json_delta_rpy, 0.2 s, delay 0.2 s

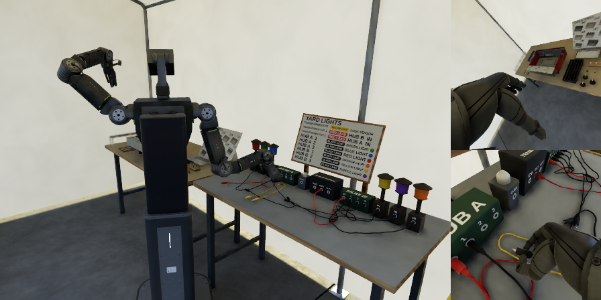R 196 -643 868, 54 -13 -83, -73 -56 -39, 4, tips 15 25 91, 15 46 92, 6 37 56, -8 35 49, -18 35 45. L 480 305 1435, 0 0 -100, -100 0 0, 81, tips 13 10 103, 18 -89 104, 3 -90 105, -11 -90 102, -24 -88 86. Base. Camera -1462 -54 1570, 95 -16 -28, -16 -99 0

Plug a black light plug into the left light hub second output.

{"right": {"position": {"x": 9.8, "y": -17.8, "z": -2.7}, "rotation": {"roll": 0.5, "pitch": -0.2, "yaw": -1.9}, "grip": 0.00, "thumb": {"thumb_x": -0.5, "thumb_y": 3.7, "thumb_z": -1.0}, "index": {"index_x": 0.0, "index_y": -2.0, "index_z": -1.2}, "middle": {"middle_x": 0.0, "middle_y": 0.0, "middle_z": -1.2}, "ring": {"ring_x": -1.0, "ring_y": 1.0, "ring_z": -1.2}, "little": {"little_x": -0.2, "little_y": 0.0, "little_z": -1.0}}}
